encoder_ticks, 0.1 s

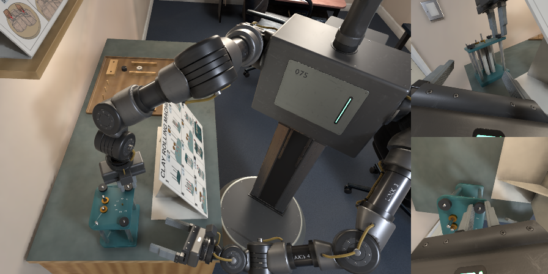R joints 115 -13 136 95 48 21 133, 560 -345 171, 0 0 -100, -85 53 0, 25. L joints 57 4 -99 62 19 17 -144, 600 -183 121, 29 -96 0, -83 -25 -50, 110. Torso joints 779. Base. Camera 808 41 920, -56 -31 -77, -56 83 7
3359,1896,3596,3129,2599,2290,3558,25,2702,2097,920,2749,2263,2246,410,110,779,0,0,2048

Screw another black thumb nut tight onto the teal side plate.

3364,1904,3612,3127,2583,2296,3670,0,2702,2096,920,2747,2263,2247,410,110,780,0,0,2048
